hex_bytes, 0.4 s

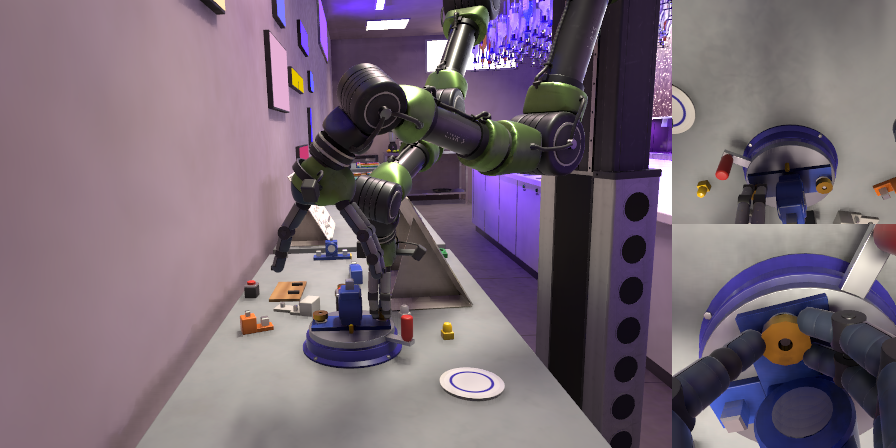R 77 338 925, 0 100 0, -19 0 -98, 19, tips 0 -19 145, 12 16 146, -12 18 146. L -20 182 683, 0 100 0, -96 0 28, 126, tips 0 75 145, 12 -74 147, -12 -74 147. Base. Camera 415, -1 18 98, 100 4 0

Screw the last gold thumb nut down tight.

8008008008037FF83DE1A80078382980084C81180085C81B800800800800800800000800800800800800800800800800800800800
